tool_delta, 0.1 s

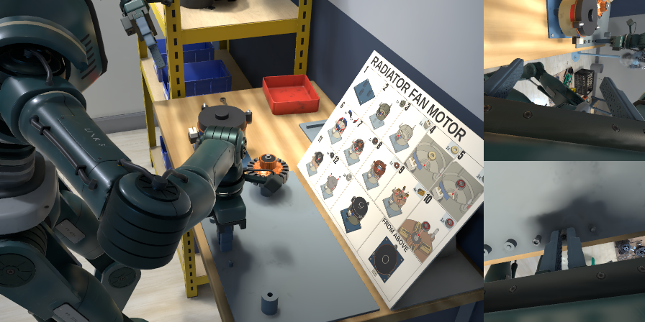R -26 682 718, 0 100 0, 28 0 -96, 9. L -202 532 1204, 41 59 -70, -5 -75 -66, 110. Base. Camera 711, 0 57 82, 100 -1 0

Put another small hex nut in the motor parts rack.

R500500500500500500497 L500500500 B500500500
